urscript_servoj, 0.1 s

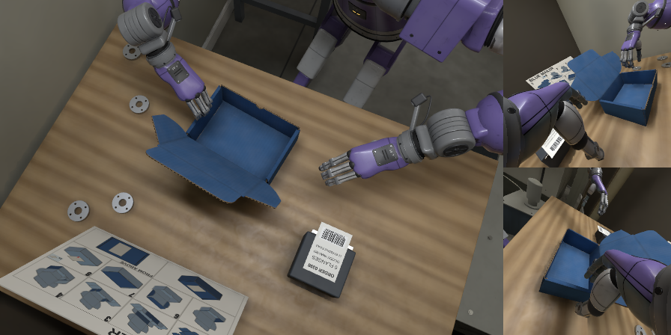R joints 72 50 -28 109 92 -88 -39, 464 -178 919, 0 2 -100, 15 99 2, 52, tips 15 13 124, 21 80 125, 4 80 126, -13 81 122. L joints 47 105 -27 142 81 -21 26, 397 201 965, 12 -29 -95, -84 49 -25, 89, tips 15 5 124, 21 -99 125, 4 -99 125, -13 -99 122. Torso joints 370. Base. Camera 724 207 1792, -23 -19 -96, -61 79 -1
servoj([1.2650, 0.8688, -0.4903, 1.8940, 1.6122, -1.5395, -0.6791]) # right
rq_move(118) # right
set_thumb([0.015, 0.013, 0.124]) # right
set_index([0.021, 0.080, 0.125]) # right
set_middle([0.004, 0.080, 0.126]) # right
set_ring([-0.013, 0.081, 0.122]) # right
servoj([0.8234, 1.8359, -0.4631, 2.4729, 1.4177, -0.3593, 0.4519]) # left
rq_move(18) # left
set_thumb([0.015, 0.005, 0.124]) # left
set_index([0.021, -0.099, 0.125]) # left
set_middle([0.004, -0.099, 0.125]) # left
set_ring([-0.013, -0.099, 0.122]) # left
set_torso([0.370])
set_base([0.000, 0.000, 0.0000])

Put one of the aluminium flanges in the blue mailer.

servoj([1.2246, 0.9225, -0.4381, 1.9191, 1.5840, -1.4727, -0.5757]) # right
rq_move(111) # right
set_thumb([0.016, 0.013, 0.124]) # right
set_index([0.021, 0.079, 0.125]) # right
set_middle([0.004, 0.080, 0.125]) # right
set_ring([-0.013, 0.080, 0.122]) # right
set_index([0.021, -0.098, 0.125]) # left
set_ring([-0.013, -0.100, 0.122]) # left
set_base([0.000, 0.000, 0.0001])
